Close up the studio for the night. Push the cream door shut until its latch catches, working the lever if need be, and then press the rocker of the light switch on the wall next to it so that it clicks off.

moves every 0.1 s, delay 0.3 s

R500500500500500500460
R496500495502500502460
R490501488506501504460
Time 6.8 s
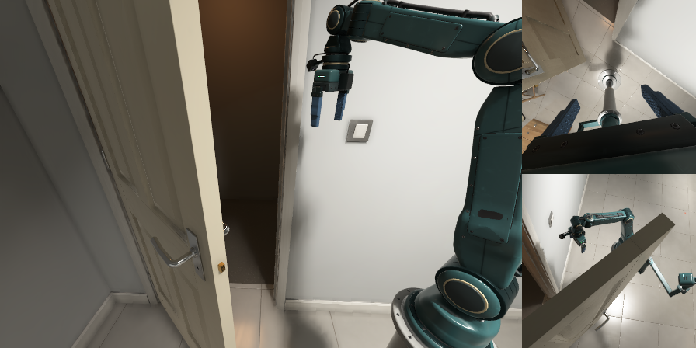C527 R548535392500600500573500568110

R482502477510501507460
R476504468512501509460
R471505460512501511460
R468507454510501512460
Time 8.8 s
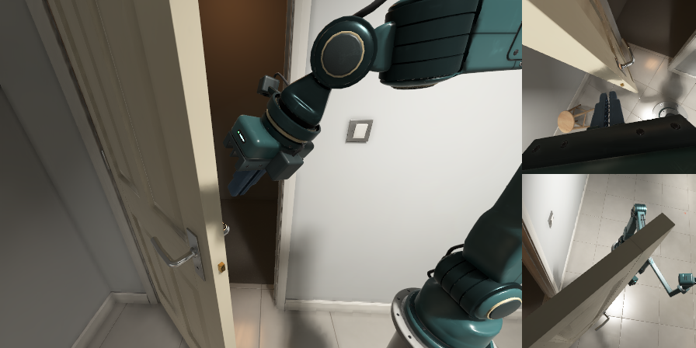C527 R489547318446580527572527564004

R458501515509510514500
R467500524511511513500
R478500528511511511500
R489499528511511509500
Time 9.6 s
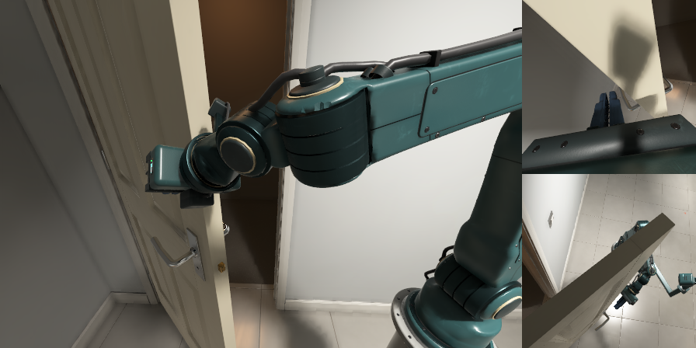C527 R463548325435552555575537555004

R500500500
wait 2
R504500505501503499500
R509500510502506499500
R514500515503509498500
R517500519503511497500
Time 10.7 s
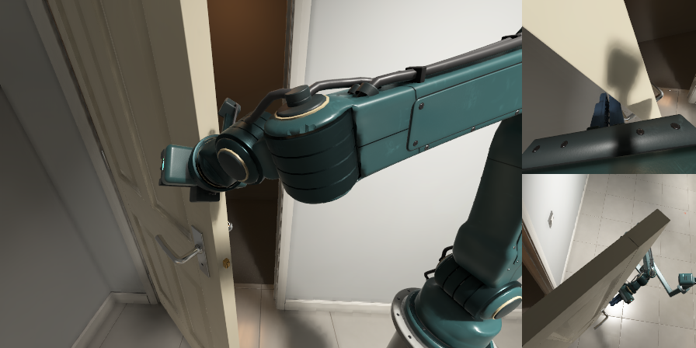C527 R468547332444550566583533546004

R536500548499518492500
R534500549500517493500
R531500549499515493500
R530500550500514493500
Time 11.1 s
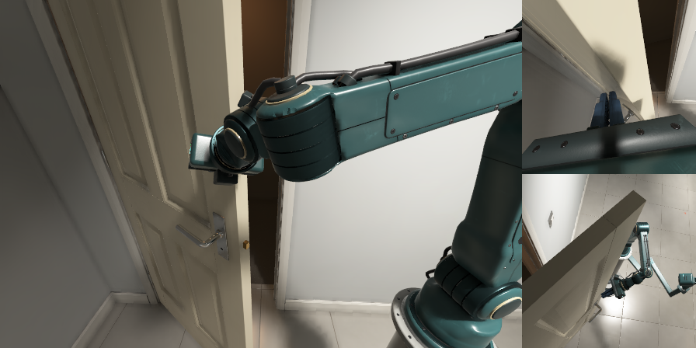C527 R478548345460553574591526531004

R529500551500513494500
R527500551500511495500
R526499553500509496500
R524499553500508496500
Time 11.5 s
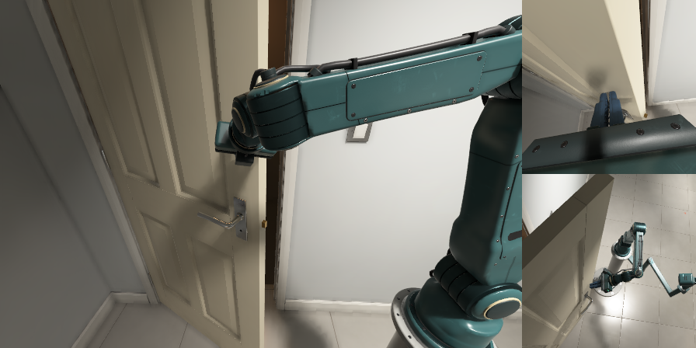C527 R491548366483557581598517509004

R523500554500507497500
R521500554500506498500
R519500555501504498500
R517500555501503498500
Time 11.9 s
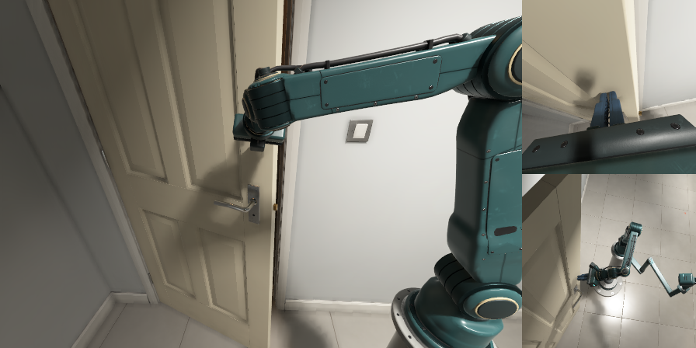C527 R500548385496558582599511497004

R515500555501502499500
R514500555501502500500
R512500554502501500500
R511500553502501500500
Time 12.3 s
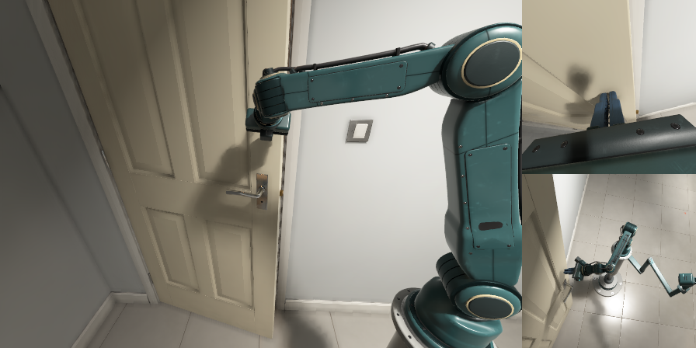C527 R507548406502557582599509492004

R509500550
R507500547502500500500
R505500545
R504500542
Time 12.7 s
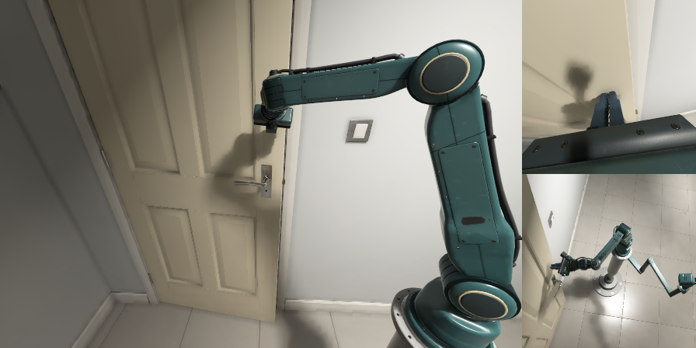C527 R512548426503556583599509490004

R503499541501500501500
R502499536
R501500518
R500501499500500500500
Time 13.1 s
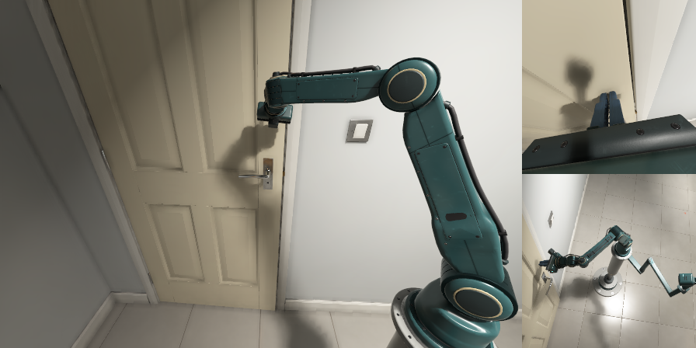C527 R514548443503555584599509490004

hold
R498500491
hold
hold
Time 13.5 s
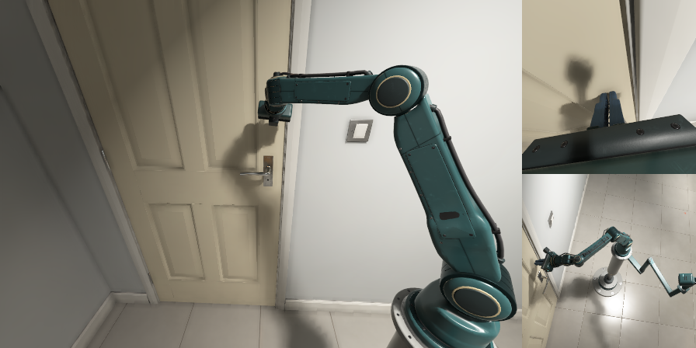C527 R514548446503556583599509490004

R503500492500499500500
R507501484499498499500
R515500475498498499500
R523501471
R534500470498499499500
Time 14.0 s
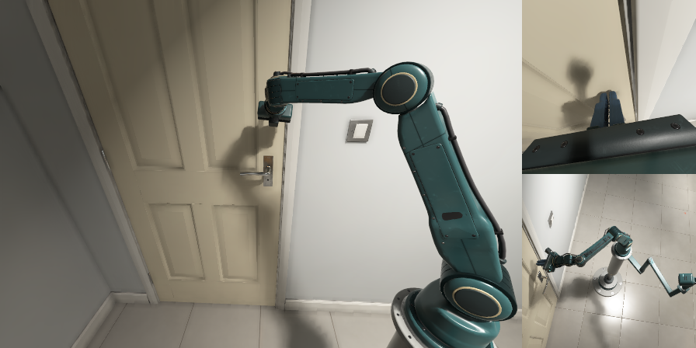C527 R514548445503556583599509491004

R542502471498499499500
R550502476498500498500
R555503481
R559504487498501499500
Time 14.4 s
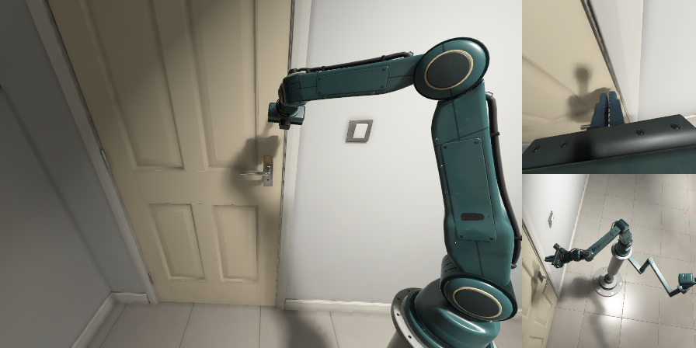C527 R522548435502557582599508493004

R561504491499502499500
R561504494
R561504496500503499500
R562504498500503500500
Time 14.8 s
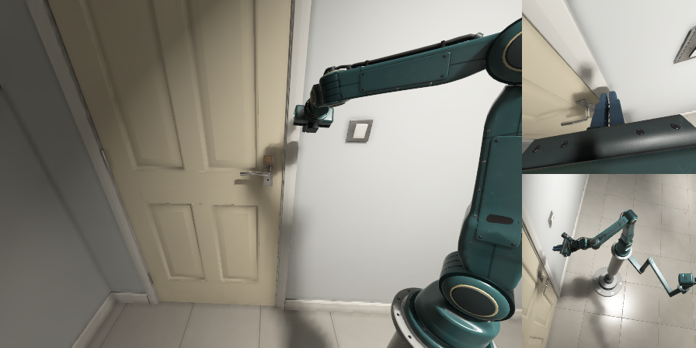C527 R544549427503559581600506492004

R561504500500504500500
R559503501501504500500
R556503504501505499500
R550503506501505499500
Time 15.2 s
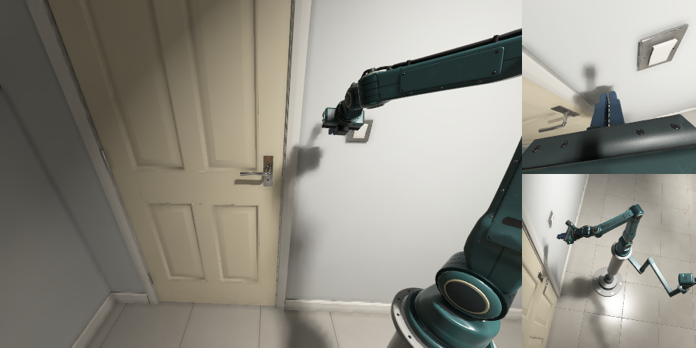C527 R567551426506559581599505489004

R545502509501504499500
R536502509501503499500
R528502509501503499500
R515501506
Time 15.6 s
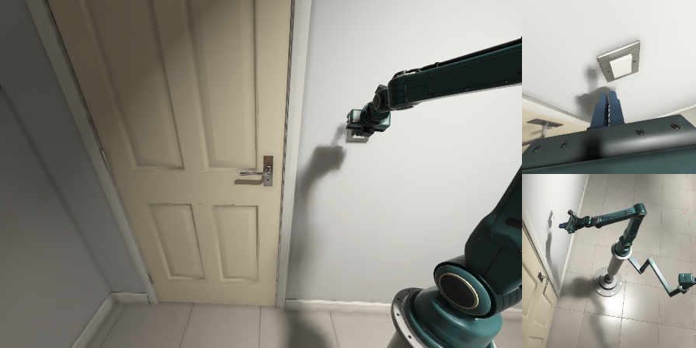C527 R586552427510558581599505484004

hold
hold
hold
hold
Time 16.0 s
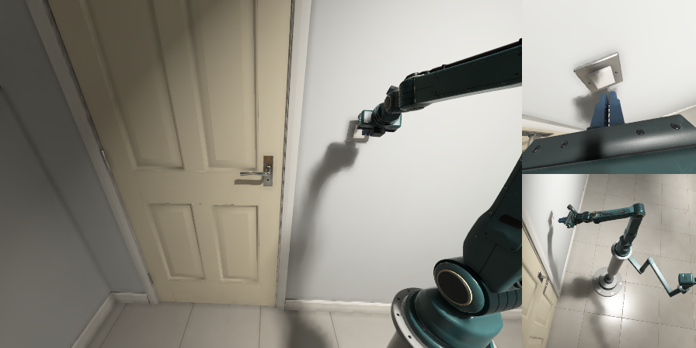C527 R597553430514557581598504481004

R502499506
R504499513
R506499521
R507498524
R505498521
R503499515
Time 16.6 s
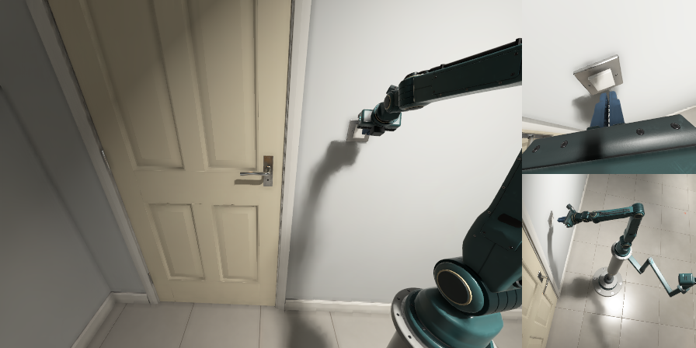C527 R597552432514557581598504480004

R500500508
R500500501
R500500493
R499500486
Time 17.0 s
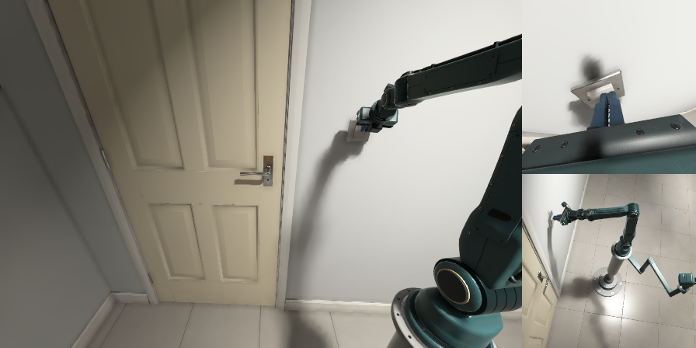C527 R599552440514557581598504480004

R499500486
hold
R500500498
hold
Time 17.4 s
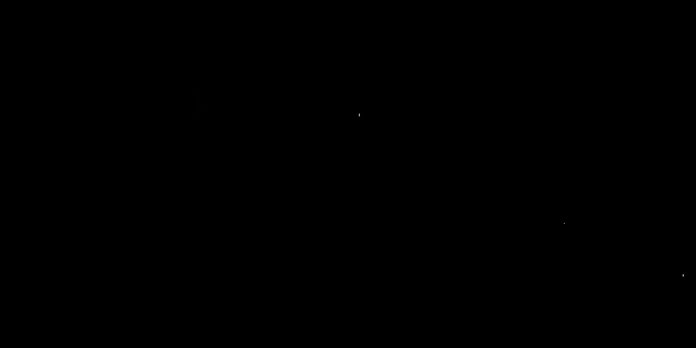C527 R599552438514557581598504480004

hold
R500501491496500501540
R499502481493500501540
R499504468488500502540
R498506459485500503540
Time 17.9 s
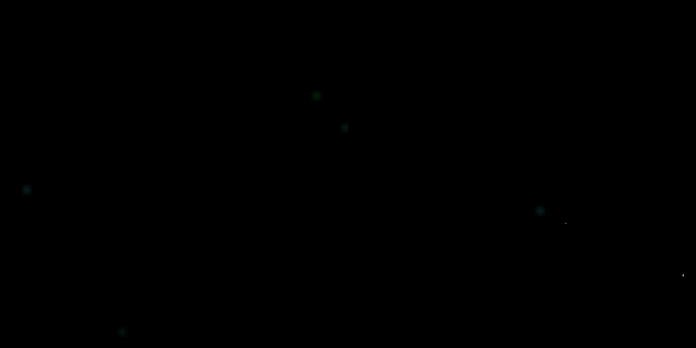C527 R599552436514557581598504480004

R498507450483500503540
R498507447482500503540
R498507447481500503540
R498507451481501504535
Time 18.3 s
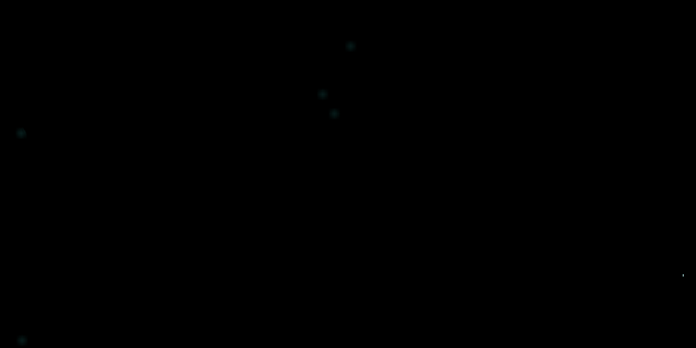C527 R599553426512567573598504480036

R498506460483501503500
R499505470485501502500
R499503483490500501500
hold
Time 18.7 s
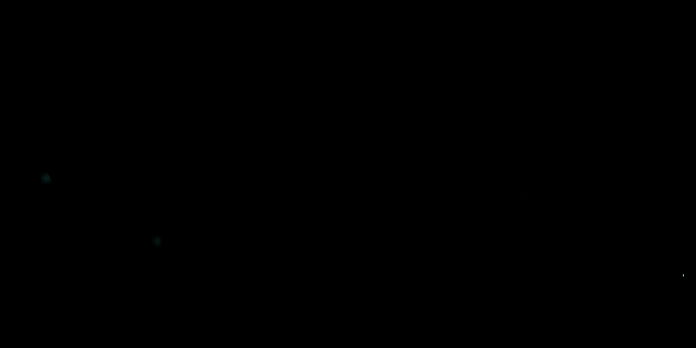C527 R598556406509582556598503479110

R500500499
hold
hold
hold
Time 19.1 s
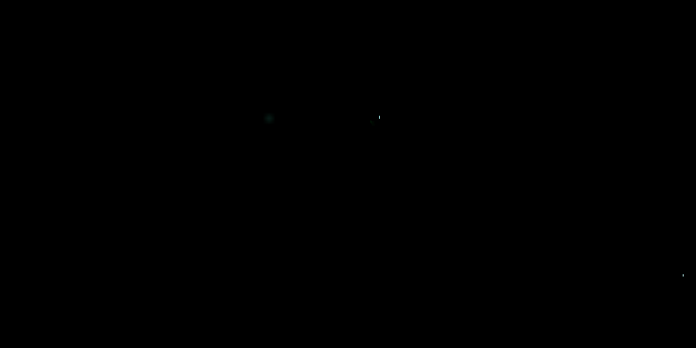C527 R598557398508589544598502478110

hold
hold
hold
hold
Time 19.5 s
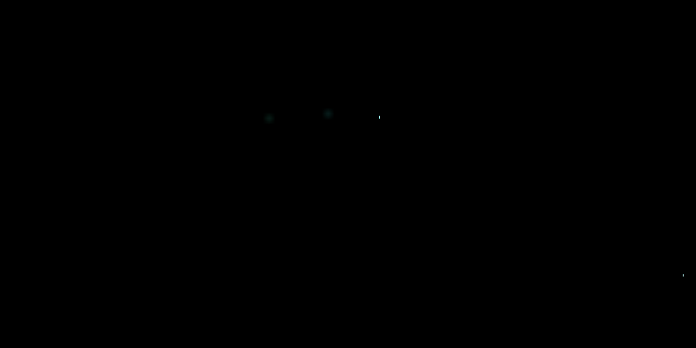C527 R598557398508590544598502478110

hold
hold
hold
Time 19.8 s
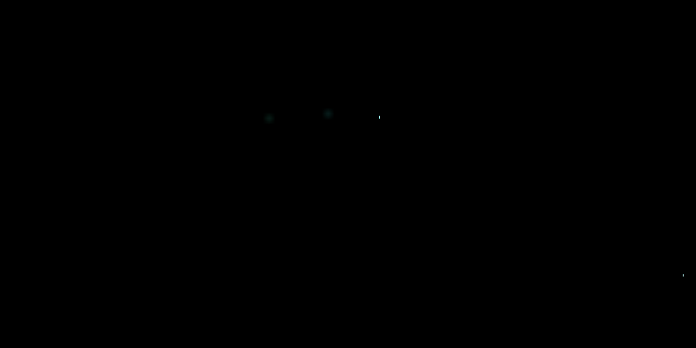C527 R598557398508590544598502478110

hold
hold
hold
hold
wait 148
done
